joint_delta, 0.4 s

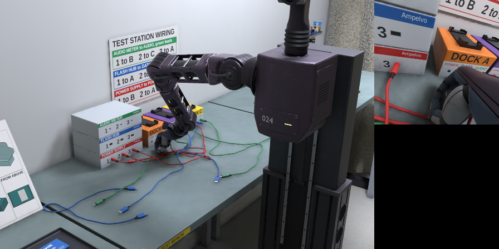R joints 2 86 -123 93 -26 -58 -105, -45 -596 855, 38 -18 -91, -44 -90 0, 0, tips 14 31 90, 17 39 91, 5 38 53, -8 35 47, -18 35 43. Torso joints 772. Base. Camera 1205 548 1642, -73 -58 -37, -62 78 1

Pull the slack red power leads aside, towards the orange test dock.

R450464476452474480583500t501511495i502491493m500500500r499501499l500500500 B500500500
